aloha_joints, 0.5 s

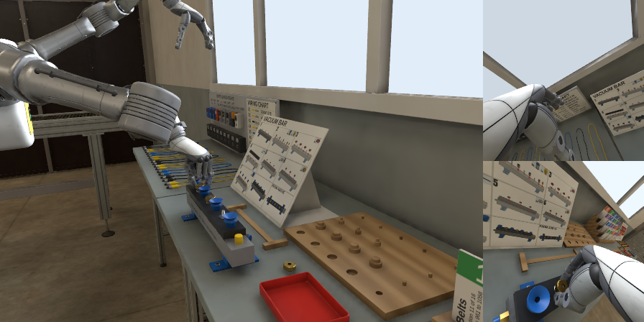R joints 51 63 -74 133 41 -111 141, 521 -310 94, 0 0 -100, 47 -88 0, 12, tips 15 31 134, 17 69 136, 7 49 68, -11 47 60. L joints 111 36 -67 69 -102 90 -124, 674 -30 506, 0 0 -100, -100 0 0, 104, tips 9 10 133, 25 -112 135, 6 -113 135, -11 -113 131. Torso joints 756. Camera 86 -1242 415, 51 82 -24, 84 -54 -5
[1.942, 0.637, -1.171, 1.210, -1.777, 1.569, -2.159, 1.00, 0.009, 0.010, 0.133, 0.025, -0.112, 0.135, 0.006, -0.113, 0.135, -0.011, -0.113, 0.131, 0.884, 1.098, -1.297, 2.324, 0.713, -1.933, 2.460, 0.11, 0.015, 0.031, 0.134, 0.017, 0.069, 0.136, 0.007, 0.049, 0.068, -0.011, 0.047, 0.060, 0.756]

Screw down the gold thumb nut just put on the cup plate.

[1.942, 0.637, -1.171, 1.210, -1.778, 1.568, -2.159, 1.00, 0.009, 0.010, 0.133, 0.025, -0.112, 0.135, 0.006, -0.113, 0.135, -0.011, -0.113, 0.131, 0.886, 1.094, -1.300, 2.324, 0.716, -1.937, 2.458, 0.17, 0.014, 0.026, 0.134, 0.017, 0.075, 0.136, 0.007, 0.049, 0.068, -0.011, 0.047, 0.060, 0.756]
